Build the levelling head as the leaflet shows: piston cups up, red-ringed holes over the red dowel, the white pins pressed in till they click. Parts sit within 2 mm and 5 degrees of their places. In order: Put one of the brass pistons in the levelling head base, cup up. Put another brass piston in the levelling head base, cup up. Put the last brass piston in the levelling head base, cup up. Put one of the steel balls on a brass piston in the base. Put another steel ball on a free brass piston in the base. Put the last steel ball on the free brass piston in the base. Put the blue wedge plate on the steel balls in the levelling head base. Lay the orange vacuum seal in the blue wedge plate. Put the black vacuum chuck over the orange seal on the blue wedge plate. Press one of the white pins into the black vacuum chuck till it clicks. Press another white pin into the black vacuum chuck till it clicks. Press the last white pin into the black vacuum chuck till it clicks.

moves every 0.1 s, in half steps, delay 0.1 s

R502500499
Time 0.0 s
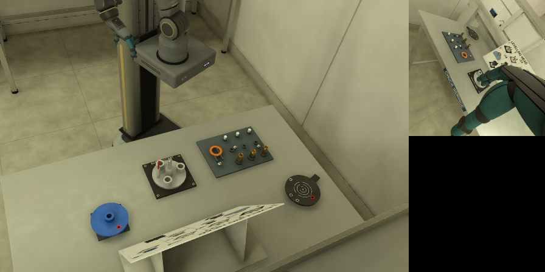C548 R459698523501600500576500435081t513490603i518589604m503589605e472658607

B501498499
B504491495
B507483489
B511474484
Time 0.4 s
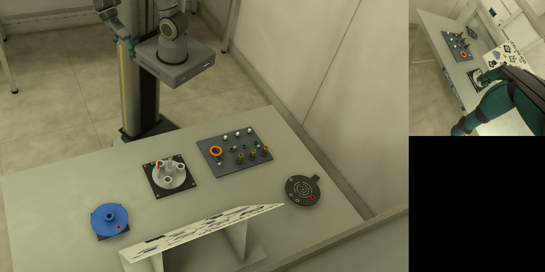C548 R456698521500600500575500434081t513490603i518589604m503589605e471658604

B515466480
B518459476
B520452471
B521446468
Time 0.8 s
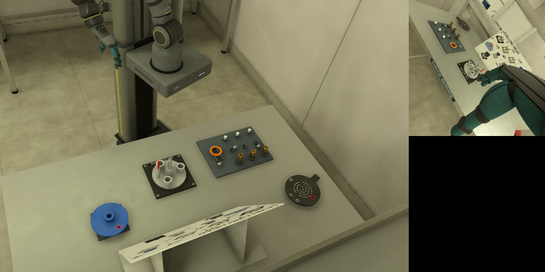C548 R446698508500600500571500430081t513490603i518589604m503589605e467658592

B523442465
B525438463
B526436462
B526435462
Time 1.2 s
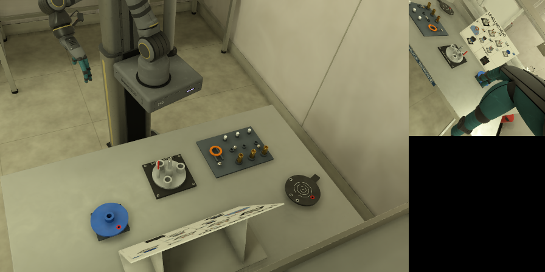C548 R423698484501600500562500422081t513490603i518589604m503589605e452658564

B526435461
B526437462
B525440464
B523444467
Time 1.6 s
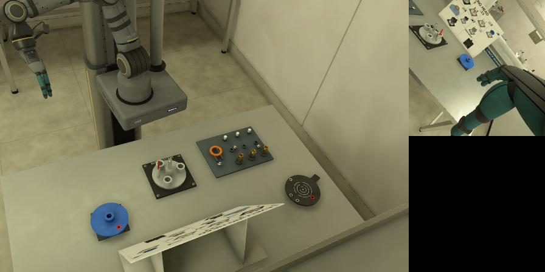C548 R402698467501600500554500416081t513490603i518589604m503589605e441658546

B521449469
B518455473
B516462477
R503498500 B513469482
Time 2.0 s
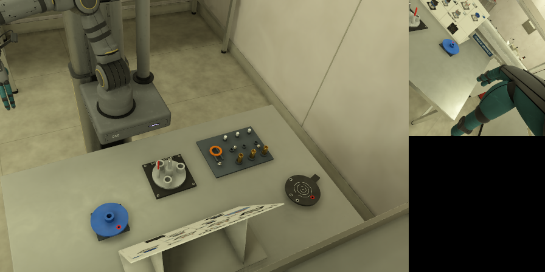C548 R380698452501600500546500411081t513490603i518589604m503589605e424658525

B509477487
B506486492
hold
hold
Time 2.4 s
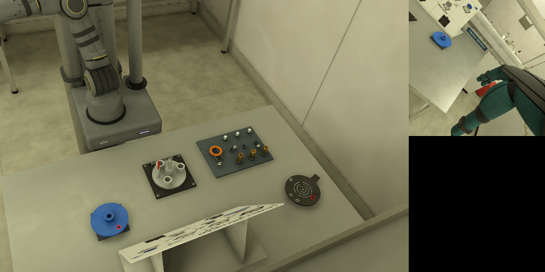C548 R373698448501600500543500410081t513490603i518589604m503589605e419658520

hold
hold
hold
hold
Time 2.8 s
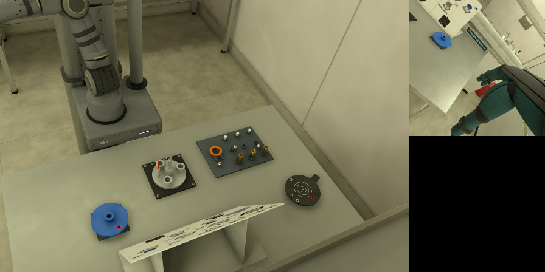C548 R373698449501600500543500410081t513490603i518589604m503589605e420658520

hold
hold
Ri501500500
Rm501500500
Ri502500500m502500500
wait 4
R506498498i500499500
R528494501500496500500t500506501i500491501m500494500
R558490503500492500500t500511501i500486501m500488500
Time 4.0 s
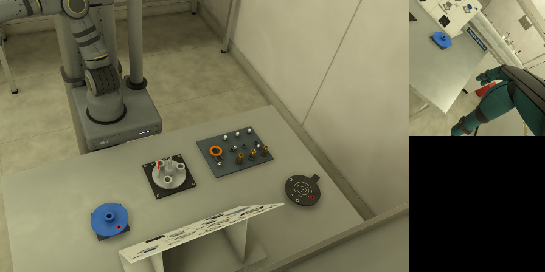C548 R374698449501600500543500410081t513490603i520588605m505589605e421658520

R591502502500484500500t500512501i500486501m500488500
R614520499500478500500t500512500i500488500m500488500
R625532501500472500500t500511500i500489500m500488500
R626536502500468500500t500512500i500489500m500488500e533512545
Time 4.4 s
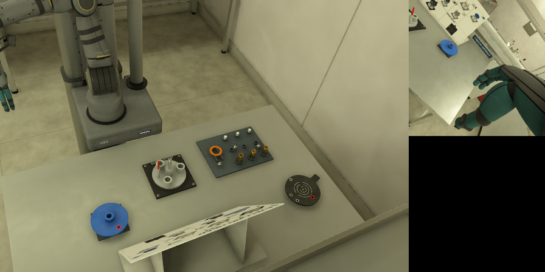C548 R390699449500600500552500415057t513504605i520571606m505575605e427659529

R627534507502466499500t500513500i500496500m500488500e545506531
R629536505502464499500i500495500m500495500e553500519
R632538506500460497500t500503500i500496500m500495500e551502513
R632540506500458497500i500499500m500499500e543502512
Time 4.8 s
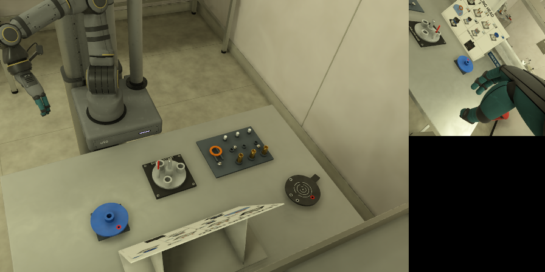C548 R413706451499600500569501427034t513517605i520563606m505563605e436660533

R630536507500456497500t500507499i500495499m500494499e536504510
R629532508500456497500t500502500i500499500m500499500e530504509
R627534509500454497500t500507499i500496499m500496499e521504507
R627536512500454497500t500498500i500501500m500501500e511502504
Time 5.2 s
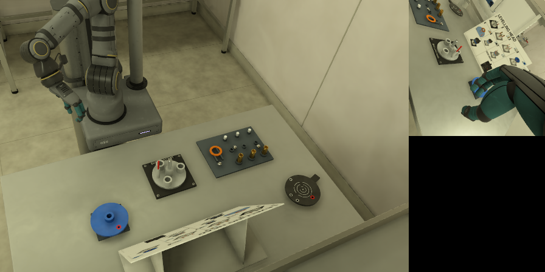C548 R436712452500600500585500448027t513520604i520560605m505560605e442661535

R625534511500452497500e496498498
R626530508499452498500e484494490
R623528505499452498500
R621528502500454497500
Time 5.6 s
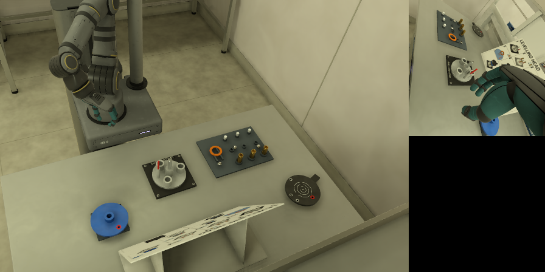C548 R458718454499600500597501475029t513518604i520560605m505560605e440660534

R618528501500454497500
R618530501500454497500
R621530504499452498500
R622532506499452498500
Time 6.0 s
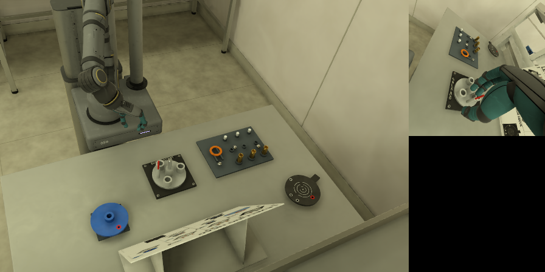C548 R476723455499600501600501499030t513518604i520560605m505560605e437656526

R626532505500452497500
R629534505500454497500
R632536506500454497500
R633540507499454496500
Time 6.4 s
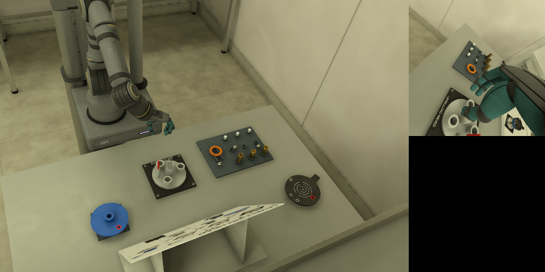C548 R498729456499600501596501528030t513518604i520560605m505560605e441652508

R631540509499456496500
R631538509499456498500
R630536507499458498500
R631536504500460497500
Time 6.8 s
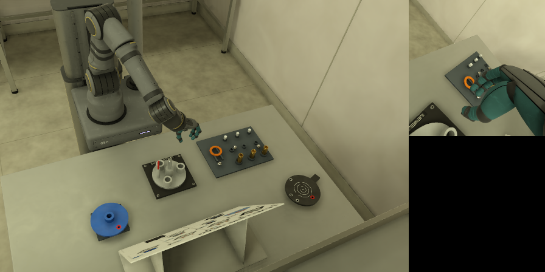C548 R521736457499600501584501554030t513518604i520560605m505560605e452654489

R629536505499464496500
R630534507499466496500
R628536511499470498500
R623536510499472498500
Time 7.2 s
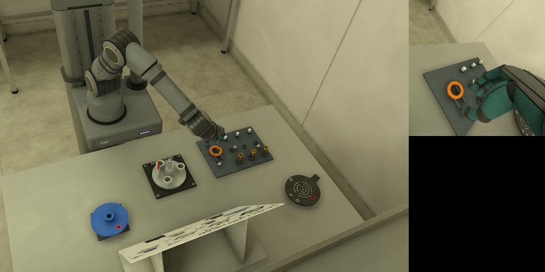C548 R547743459499600501567500574030t513518604i520560605m505560605e472667471

R606536508499478498500
R586534506499482498500
R562528505
R541520503499494498500
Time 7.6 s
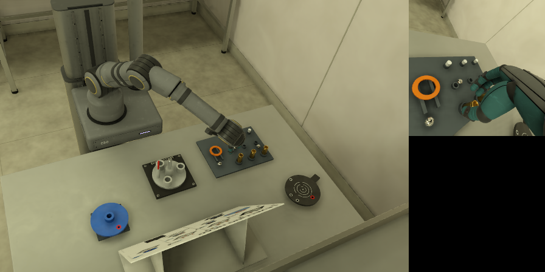C548 R565750460498600501557500582030t513518604i520560605m505560605e486683468

R521510501
hold
hold
hold
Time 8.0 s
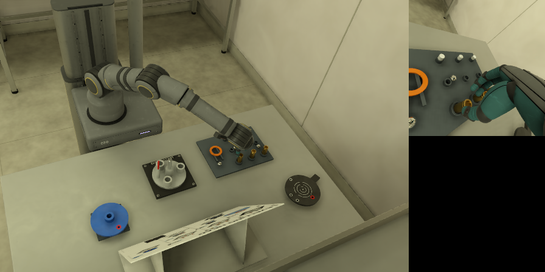C548 R569752460499600501555500583030t513518604i520560605m505560605e488686468

hold
hold
hold
R498498497
R498496497
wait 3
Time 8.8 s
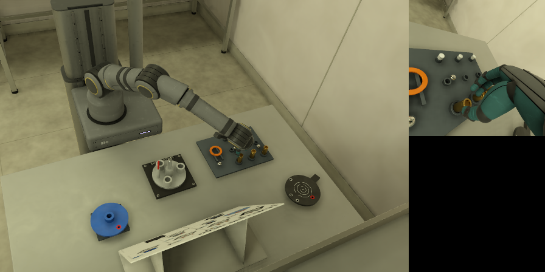C548 R569751460499600500555500583030t513518604i520560605m505560605e488686468

R500508497
R502516493499500498500
R504522492
R503522495
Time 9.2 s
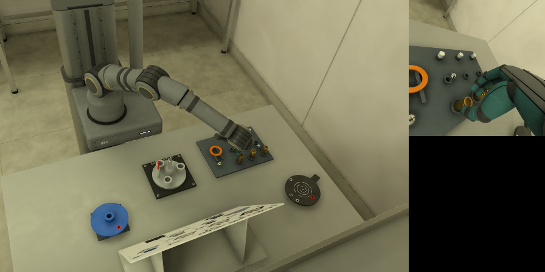C548 R570753459500600500555500583030t513518604i520560605m505560605e489686467

R500518497
R499514498
hold
hold
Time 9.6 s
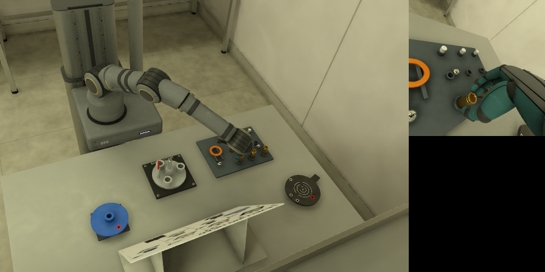C548 R570757459500600500555500583030t513518604i520560605m505560605e490689467

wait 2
Rt500505500i500496500m500496500
hold
Ri500496500m500496500
Rt500504500i500496500m500496500
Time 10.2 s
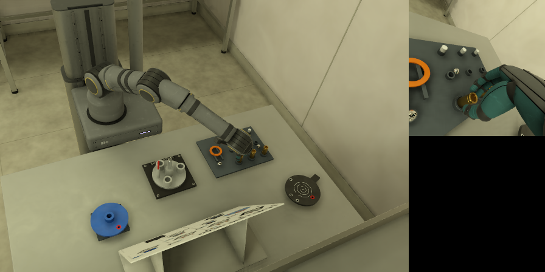C548 R570757459500600500555500583023t513522604i520557605m505557605e490689467

Rt500503500i500496500m500496500
Rt500503500i500496500m500496500
Rt500503500i500496500m500496500
Rt500504500i500496500m500496500
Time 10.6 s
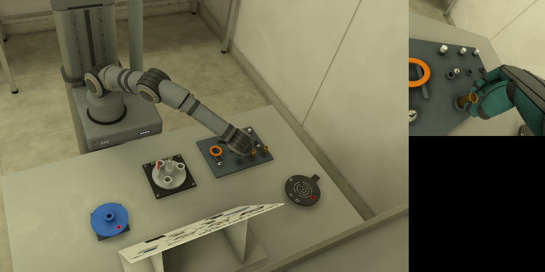C548 R570757459500600500555500583015t513525604i520553605m505553605e490689467

Rt500499500m500496500
Ri500501500m500496500
Rt500501500i500499500m500499500
Rt500507498i500497499
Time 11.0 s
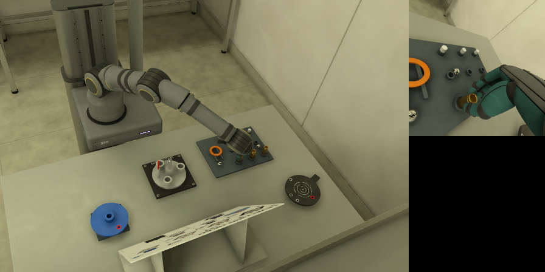C548 R570757459500600500555500583014t513524605i520552606m505549605e490689467

Rt500508498m500500499
R498498497t500506499
R499490498i499497499m500498499
R500478497t501505499
